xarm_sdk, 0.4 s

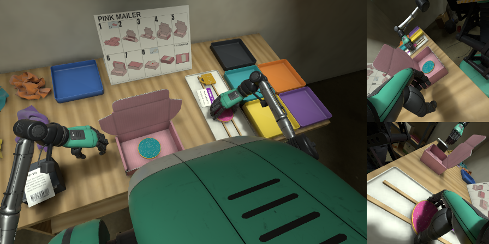R 475 -376 822, 0 0 -100, 0 100 0, 89, tips 15 -8 124, 21 96 127, 3 95 125, -13 94 121, -28 94 107. L 399 195 927, 1 0 -100, -3 100 0, 41, tips 15 -19 124, 21 -75 125, 4 -75 125, -13 -76 122, -27 -78 109. Base. Camera 39 103 1654, 45 -29 -84, -35 -93 13
right.set_servo_cartesian([475.2, -376.4, 822.4, 179.9, 0.2, 179.7])
right.set_gripper_position(784)
right.move_thumb(15.2, -7.9, 124.1)
right.move_index(20.9, 96.2, 127.1)
right.move_middle(3.5, 95.1, 125.4)
right.move_ring(-12.6, 93.6, 121.5)
right.move_little(-27.5, 94.0, 106.9)
left.set_servo_cartesian([398.5, 195.0, 926.9, 179.9, 0.3, -178.2])
left.set_gripper_position(367)
left.move_thumb(15.2, -18.8, 124.1)
left.move_index(21.2, -75.5, 125.3)
left.move_middle(4.0, -75.1, 125.0)
left.move_ring(-12.6, -75.8, 121.7)
left.move_little(-26.9, -77.9, 109.1)
base.move(0.0, 0.0, 0.0)

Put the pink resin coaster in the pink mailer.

right.set_servo_cartesian([475.4, -376.3, 832.3, 179.9, 0.2, 179.7])
right.set_gripper_position(640)
right.move_thumb(15.2, 7.5, 126.9)
right.move_index(20.9, 90.4, 127.0)
right.move_middle(4.5, 82.5, 124.3)
right.move_ring(-12.6, 90.1, 121.5)
right.move_little(-27.5, 91.4, 108.3)
left.set_gripper_position(368)
left.move_thumb(15.2, -19.3, 123.9)
left.move_index(21.3, -76.2, 125.2)
left.move_middle(3.9, -74.9, 125.0)
left.move_ring(-12.6, -76.3, 122.0)
left.move_little(-27.0, -78.4, 109.0)
